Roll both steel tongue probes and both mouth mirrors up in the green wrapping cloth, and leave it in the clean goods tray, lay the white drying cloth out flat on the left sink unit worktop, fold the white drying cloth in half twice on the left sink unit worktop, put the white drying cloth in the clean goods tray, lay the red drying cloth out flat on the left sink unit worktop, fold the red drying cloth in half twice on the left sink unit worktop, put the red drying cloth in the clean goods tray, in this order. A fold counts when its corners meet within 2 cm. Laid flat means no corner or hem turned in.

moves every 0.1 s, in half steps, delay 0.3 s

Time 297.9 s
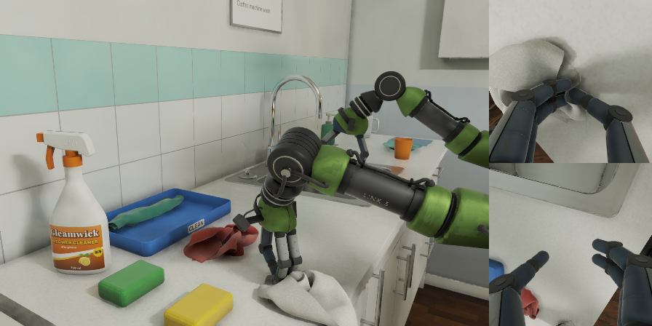C514 R567560508485598509596517478060t500461646i512538647m488538647e663549469 L518589411507599489455513588000t500506641i512493644m488494643e603549375

L502428514512496507500
L505424517514498508500
L507418521514498511500
L511414524513500513500
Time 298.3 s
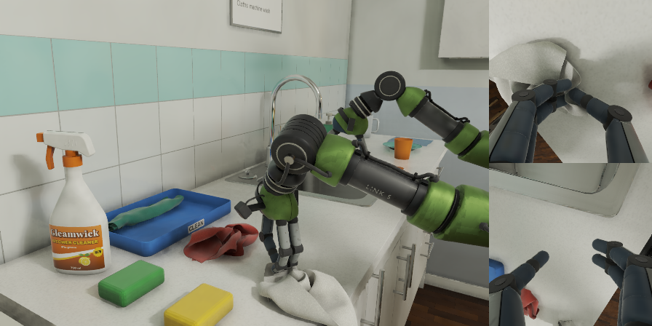C514 R567560508485598509596517478060t500461646i512538647m488538647e663549469 L518581412504600493453508588000t500506641i512493644m488494643e603549375

L518408529512500514500
L520406533510502516500
L523402536512502517500
L523402536512504517500
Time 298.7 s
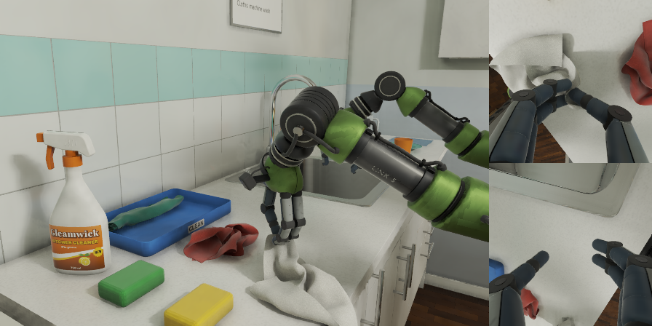C514 R567560508485598509596517478060t500461646i512538647m488538647e663549469 L518568416498600501452498588000t500506641i512493644m488494643e603549375

L524402537512504517500
L524404537511504519500
L526404538511504519500
L529408544510504516500
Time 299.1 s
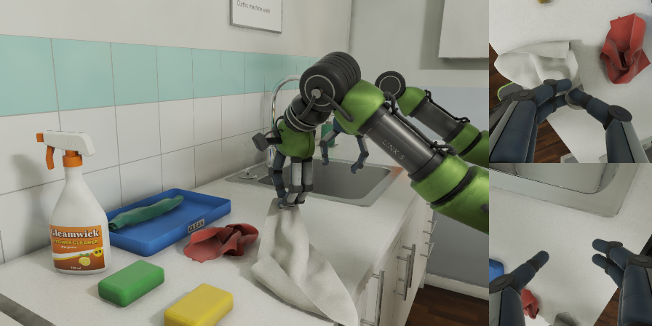C514 R567560508485598509596517478060t500461646i512538647m488538647e663549469 L521552422488599507454488588000t500506641i512493644m488494643e602548377

L533412549512506514500
L539418554512510514500
L541422558512510514500
L544422560512512514500
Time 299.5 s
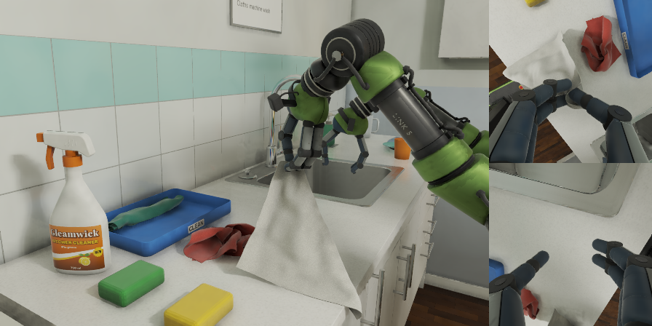C514 R567560508485598509596517478060t500461646i512538647m488538647e663549469 L525537428479597513458478588000t500506641i512493644m488494643e600547380

L543424562510512513500
L543424562510512513500
L543424562510512513500
L546426562512512514500
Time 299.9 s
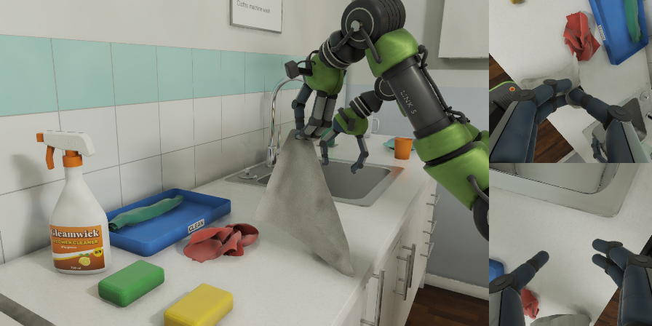C514 R567560508485598509596517478060t500461646i512538647m488538647e663549469 L531524438472594521465470589000t500506641i512493644m488494643e599545385

L544426560512512514500
L539436551510510510500
L530448539508508509500
L519470525
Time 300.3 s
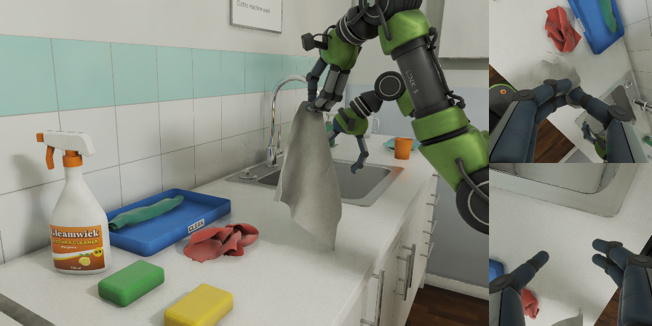C514 R567560508485598509596517478060t500461646i512538647m488538647e663549469 L538512448467590528473462589000t500506641i512493644m488494643e597542392

L511484511
hold
hold
hold
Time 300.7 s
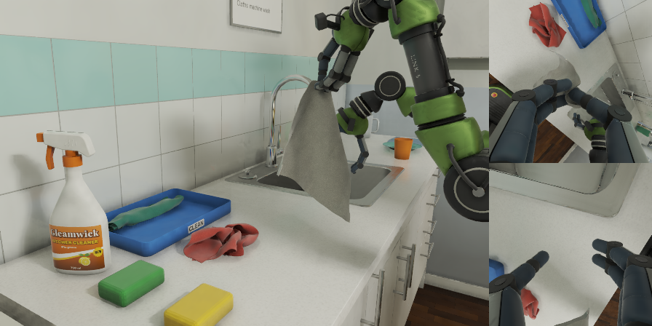C514 R567560508485598509596517478060t500461646i512538647m488538647e663549469 L542505455464587533479458588000t500506641i512493644m488494643e596540396

hold
hold
hold
hold
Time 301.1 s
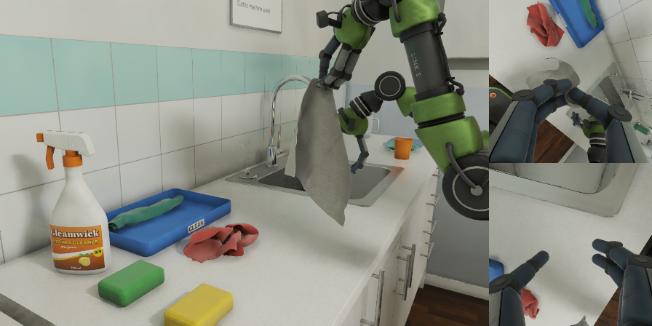C514 R567560508485598509596517478060t500461646i512538647m488538647e663549469 L542504455464587534479457588000t500506641i512493644m488494643e596540396

hold
hold
hold
hold
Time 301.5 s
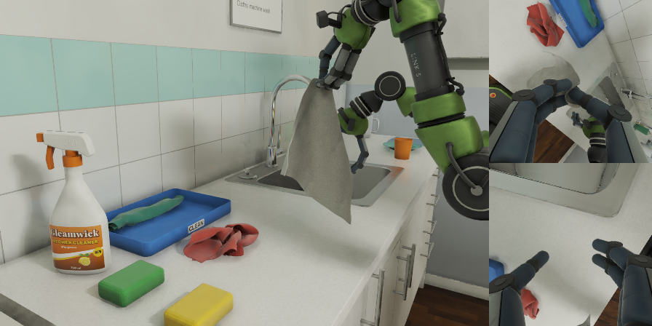C514 R567560508485598509596517478060t500461646i512538647m488538647e663549469 L542504455464587534479457588000t500506641i512493644m488494643e596540396

hold
hold
hold
hold
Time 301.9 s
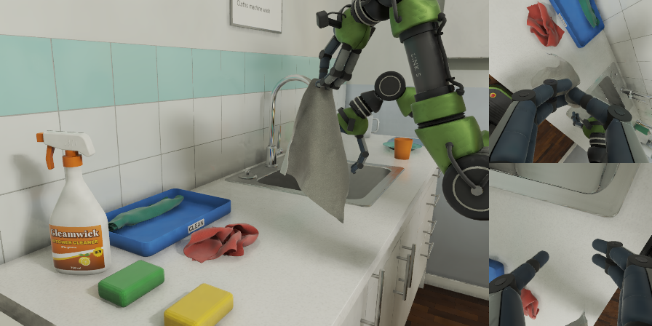C514 R567560508485598509596517478060t500461646i512538647m488538647e663549469 L542504455464587534479457588000t500506641i512493644m488494643e596540396

hold
hold
hold
hold
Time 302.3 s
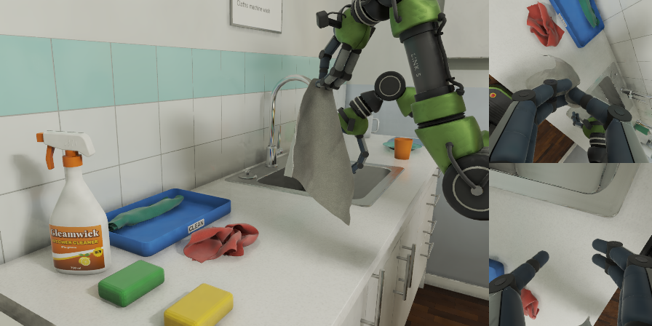C514 R567560508485598509596517478060t500461646i512538647m488538647e663549469 L542504455464587534479457588000t500506641i512493644m488494643e596540396

hold
hold
hold
hold
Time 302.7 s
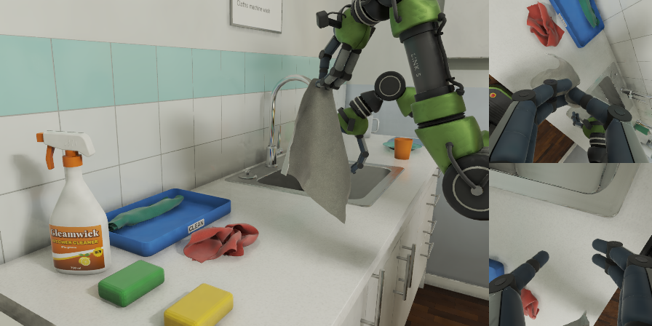C514 R567560508485598509596517478060t500461646i512538647m488538647e663549469 L542504455464587534479457588000t500506641i512493644m488494643e596540396

hold
hold
hold
hold
